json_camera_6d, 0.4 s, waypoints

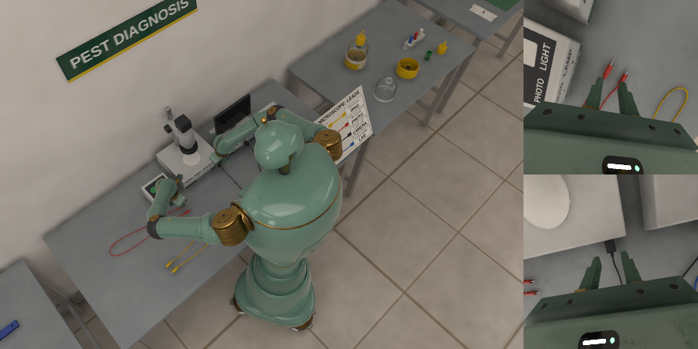R -209 -66 2107, -18 34 92, 73 -58 35, 36. L -387 136 2008, 11 38 92, 81 50 -31, 27. Base. Camera 1854, 0 -52 -85
{"right": {"position": [-0.209, -0.066, 2.107], "rotation": [-0.660, -0.737, 0.146, 0.730, -0.584, 0.355], "gripper": 0.036}, "left": {"position": [-0.387, 0.136, 2.008], "rotation": [0.577, -0.776, 0.256, 0.809, 0.501, -0.307], "gripper": 0.027}, "base": [0.000, 0.000, 0.000]}

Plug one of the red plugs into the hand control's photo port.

{"right": {"position": [-0.209, -0.066, 2.107], "rotation": [-0.660, -0.736, 0.149, 0.731, -0.584, 0.353], "gripper": 0.036}, "left": {"position": [-0.399, 0.133, 2.016], "rotation": [0.806, -0.581, 0.114, 0.567, 0.703, -0.430], "gripper": 0.029}, "base": [0.000, 0.000, 0.000]}
